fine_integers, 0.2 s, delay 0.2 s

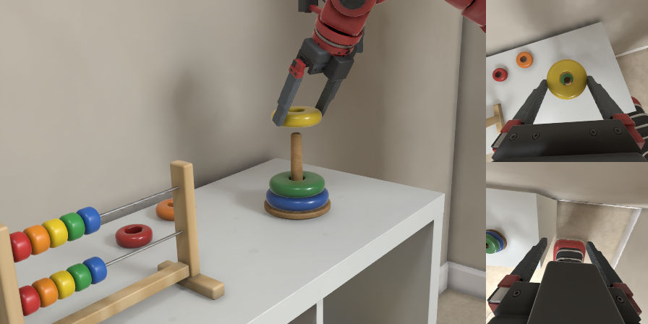R 634 86 228, 0 0 -100, 0 -100 0, 80. L 503 432 171, 51 -11 -85, -21 -98 0, 78. Camera -67 1191 384, 65 -70 -30, -74 -67 -4
63447,8621,22821,31385,24,-25,8000,50268,43246,17072,29530,-3121,8390,7795

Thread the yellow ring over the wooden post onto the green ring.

63442,8649,22820,31395,20,-10,8000,50294,43338,15108,29526,-3127,8398,6797
